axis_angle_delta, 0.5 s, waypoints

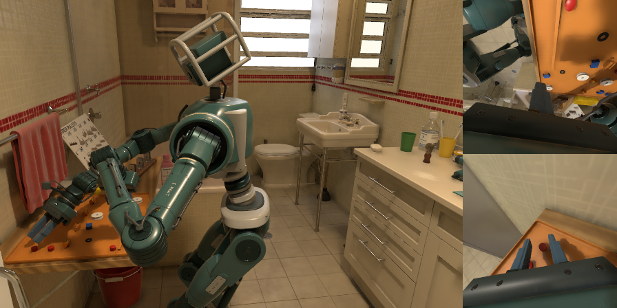R 557 253 50, 49 65 -58, 80 -60 0, 34. L 299 150 140, -5 -57 -82, 100 -9 0, 0. Base. Camera -60 1086 590, 3 -95 -30, -100 -3 2

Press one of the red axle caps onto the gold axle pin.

right position: 0.4 0.3 -0.7; rotation: 0.19 -0.35 -0.92 0.1
left position: 0.0 0.0 0.0
base: 0.0 0.0 0.0
